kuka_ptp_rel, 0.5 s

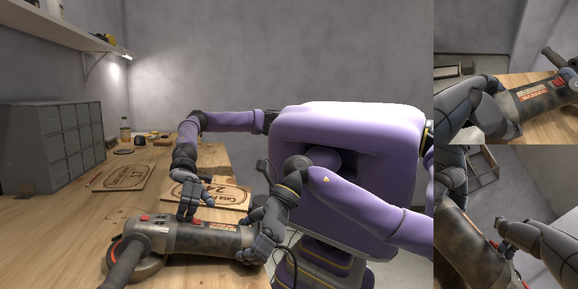R joints 103 47 -104 93 18 1 54, 663 -134 97, 59 37 -72, 32 71 62, 0, tips 61 67 70, 26 43 102, 7 43 102. L joints 70 7 -67 101 18 -95 137, 575 -49 35, 38 -62 -69, -68 -69 25, 56, tips 17 -6 106, 26 -77 107, 7 -77 107. Torso joints 255. Camera 906 175 339, -72 -66 -23, -68 74 1

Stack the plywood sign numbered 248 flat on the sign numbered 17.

R: PTP_REL {A1 3.25, A2 -0.18, A3 -2.16, A4 0.46, A5 1.08, A6 -0.08, A7 1.14}
R: SET_index({index_x 0.0, index_y -1.8, index_z 1.8})
R: SET_middle({middle_x 0.0, middle_y 0.2, middle_z 1.2})
L: GRIP(40.6)
